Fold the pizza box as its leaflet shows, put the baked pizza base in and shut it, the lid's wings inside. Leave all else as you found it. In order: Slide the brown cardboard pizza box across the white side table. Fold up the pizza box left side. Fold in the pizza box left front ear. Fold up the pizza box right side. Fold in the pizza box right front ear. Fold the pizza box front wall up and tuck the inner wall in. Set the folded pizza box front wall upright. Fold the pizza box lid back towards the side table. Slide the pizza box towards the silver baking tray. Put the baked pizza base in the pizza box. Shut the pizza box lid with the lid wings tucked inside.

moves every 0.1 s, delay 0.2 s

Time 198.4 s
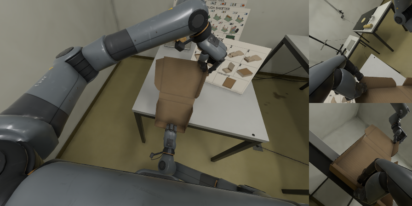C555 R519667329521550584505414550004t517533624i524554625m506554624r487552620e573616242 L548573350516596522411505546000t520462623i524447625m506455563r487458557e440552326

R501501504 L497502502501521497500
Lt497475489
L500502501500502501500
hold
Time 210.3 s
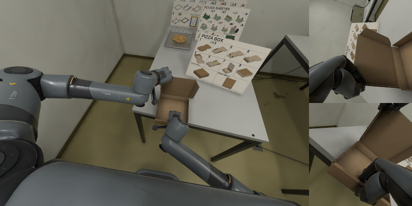C555 R519650327500600503518497598003t517537622i524556625m506557625r487557622e577615237 L505608368490576564410521462000t515458622i524449623m506455563r486457556e401558311

L497507493
L499503501499500501500
L499503501
hold
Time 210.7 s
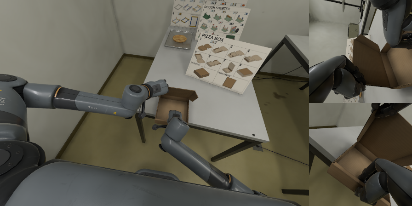C555 R519649327500600503518497598003t517537622i524556625m506557625r487557622e577615237 L502611358500569572404520481000t516459623i524449623m506455563r486457556e394558306

hold
hold
R500500501t505526489r500493497
R499500501
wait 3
R499500507 L503497519495498501500
R499500512e499499511 L505491537491497502500
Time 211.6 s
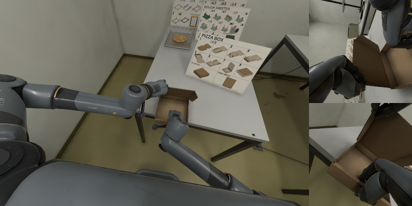C555 R519649327500600503518497598003t517536623i524556625m506557625r487557622e576615238 L502611358500569572404520481000t516459623i524449623m506455563r486457556e393558305

R499501515 L506490546489496502500
R500501515 L506491546489496502500
R499500514 L506493544490497502500
R499499514 L505495544491497502500e526477519
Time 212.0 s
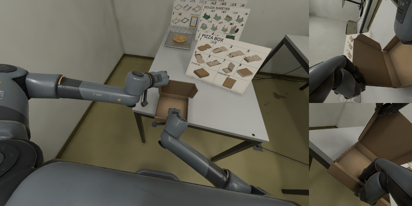C555 R518649331500600503518497598003t517536623i524556625m506557625r487556621e576615241 L503608370497576565404516476000t516459623i524449623m506455563r486457556e398552311

R499500514 L506498545491496502500
R499500514 L506500545490496503500
R500500514 L506502545490497503500t514473487
R500500513 L506503542492497502500
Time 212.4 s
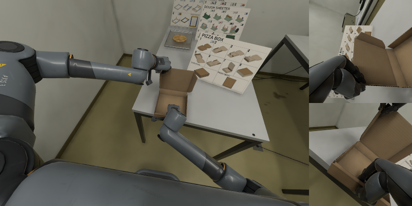C555 R518649337500600503518497598003t517536623i524556625m506557625r487556621e574615246 L506606389492585553405510470000t516459623i524449623m506455563r486457556e409542319

R499500508 L504502526495498501500
R499500503
L499500500
hold
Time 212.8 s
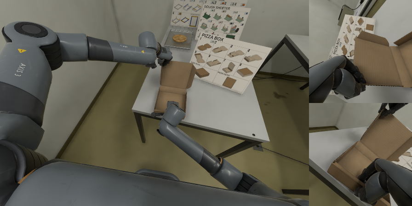C555 R517649342500600503518497598003t517536623i524556625m506557625r487556621e572614249 L508607404488590541406503467000t516459623i524449623m506455563r486457556e424536324

hold
hold
Re508494505
Re519487515
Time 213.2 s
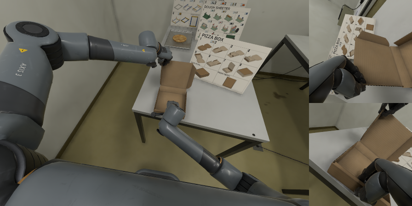C555 R517649342500600503518497598003t517536623i524556625m506557625r487556621e572614250 L508607404488590541406503466000t516459623i524449623m506455563r486457556e424536324

Re525483521
Re525482524
Re522481523
Rt504525489m500492496r500493497
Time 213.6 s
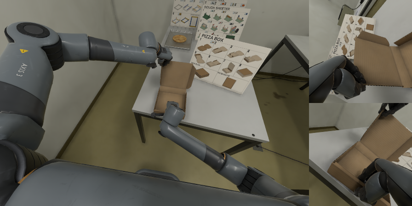C555 R517650342500600503518497598003t517536623i524556625m506557625r487556621e579610255 L508608404488590541406503466000t516459623i524449623m506455563r486457556e424536324

hold
Re502498502
hold
hold
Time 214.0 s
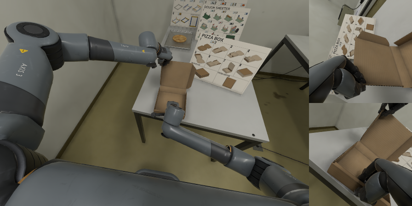C555 R517650342500600503518497598003t517536623i524556625m506557625r487556621e585605261 L508607404488590541406503466000t516459623i524449623m506455563r486457556e424536324

Lt511479491i499517491
Lt504493498i499506498
Lt500501500i500499500
Lt500501500i500499500
Lt501501500i500498500
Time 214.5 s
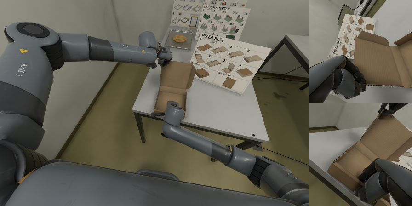C555 R517650342500600503518497598003t517536623i524556625m506556625r487556621e585605262 L508607404488590541406503466000t516460623i524449623m506455563r486457556e424536324

Lt502501500i500497500
Lt503506499i501493500m500500502r500501502
Lt503513500i501485501m500501506r500501505
Lt503521499i502477500m500500506r500501505
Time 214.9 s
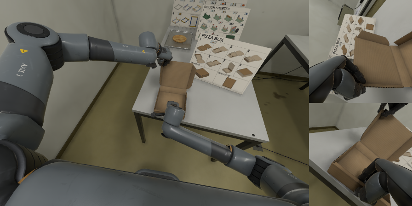C555 R517650342500600503518497598003t517536623i524556625m506556625r487556621e585605261 L508608405488590541406503466000t514463623i524447623m506455563r486457556e424536324

Lt502524499i502475500m500500506r500501505
Lt500515500i501486501m500500506r500501505
Lt499506501i500495501r500501505
Li500501501m500501504
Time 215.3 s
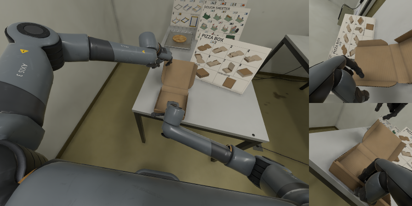C555 R517650342500600503518497598003t518536623i524556625m506556625r487555621e585605261 L508608404488590541406503466025t518482623i526425624m506455569r487458561e424536324

Lm500500502
L500496501t500499500i500501500
L501479504
L499463506
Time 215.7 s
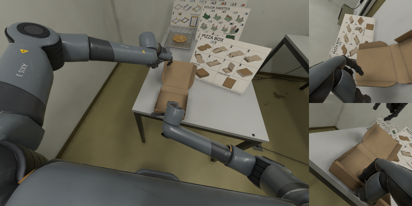C555 R517650342500600503518497598003t518536623i524556625m506556625r487555621e585605261 L508608404488590542406503466033t517488624i527420625m506456575r487459566e424536324

L487462502
R499499501 L473470496e477479489
R494499510500504500500 L460480491e468482484
R488500519500508500500 L454488489e464487481
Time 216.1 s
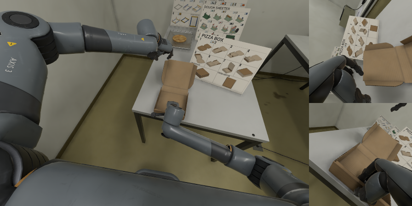C555 R517650342500600503518497598003t518536623i524556625m506556625r487555621e585605261 L506596406488590542406503466032t517487624i527420625m506456575r487459566e422530323

R486500524500509500500t503524490i499483493 L452492488e463491478
R486500525500509500500 L457492489e468492478
R487500524500509500500 L474495492
R488499524500509500500 L491498497
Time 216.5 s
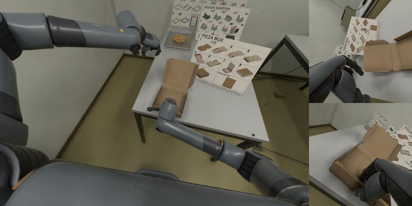C555 R513650349500600503527497596003t518536623i524556625m506556625r487554621e578606267 L488589402488590542406503466033t517487624i527420625m506456575r487459566e408524315

R488500524500509500500
R488500524501510500500
R486500524501510500500
R486499522500508499500
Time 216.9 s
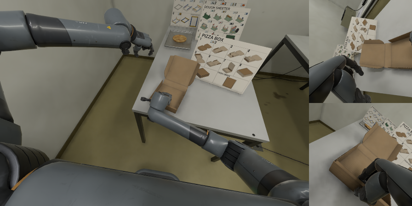C555 R508649360500600502540498592003t518536623i524556625m506556625r487554621e565605276 L481587400488590542406503466033t517487624i527420625m506456575r487459566e402522311

R492499513500505499500
hold
R501500501
hold
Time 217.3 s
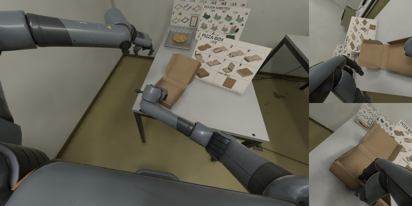C555 R503649368501600502551497586003t518536623i524556625m506556625r487554620e555601282 L481587400488590542406503466033t517487624i527420625m506456575r487459566e403522311

hold
hold
hold
hold
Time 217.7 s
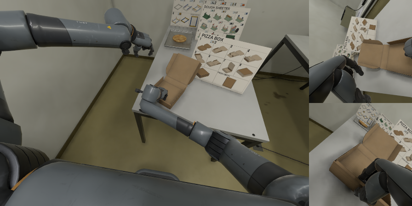C555 R503649369501600503551497586003t518536623i524556625m506556625r487554620e554601282 L481587400488590542406503466033t517487624i527420625m506456575r487459566e403522311

L500499499
hold
hold
Rt502524490i499482492
hold
